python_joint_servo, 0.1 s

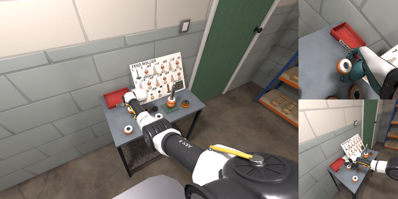R joints 43 -2 37 6 -44 -12, 655 -191 37, 0 0 -100, 98 17 0, 75, tips 15 2 124, 24 91 126, 7 92 126, -10 41 63, -22 39 56. Torso joints 430. Base. Head -26 46. Camera 66 -39 753, 61 -31 -73, -45 -90 0
arm.servo_j([0.756, -0.033, 0.648, 0.107, -0.764, -0.211])
arm.gripper.move(0.075)
arm.move_thumb(0.015, 0.002, 0.124)
arm.move_index(0.024, 0.091, 0.126)
arm.move_middle(0.007, 0.092, 0.126)
arm.move_ring(-0.010, 0.041, 0.063)
arm.move_little(-0.022, 0.039, 0.056)
torso.move(0.430)
base.move(0.000, 0.000, 0.000)
head.move(-0.462, 0.811)

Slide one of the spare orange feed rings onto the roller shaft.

arm.servo_j([0.746, -0.015, 0.704, 0.137, -0.811, -0.187])
arm.gripper.move(0.074)
arm.move_index(0.024, 0.092, 0.126)
arm.move_ring(-0.010, 0.041, 0.065)
arm.move_little(-0.021, 0.039, 0.058)
